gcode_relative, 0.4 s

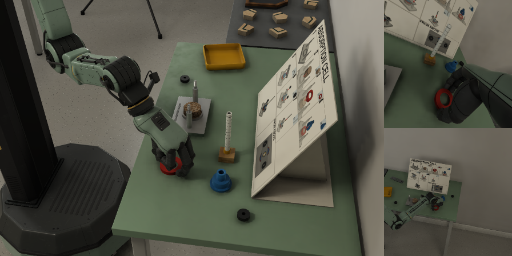R 559 -363 19, 0 0 -100, 89 -46 0, 53, tips 19 15 149, 31 88 150, 8 88 150, -14 48 79. Camera 762 -1165 851, -14 74 -66, 98 18 -1

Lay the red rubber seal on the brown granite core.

G91 G1 X-0.3 Y0.1 Z12.2 A0.0 B0.0 C0.0 S36.9
M100 (thumb) 0.9 3.2 -0.6
M100 (index) -0.8 -1.4 -0.8
M100 (middle) 0.0 -2.0 -0.6
M100 (ring) 0.0 0.1 -5.0
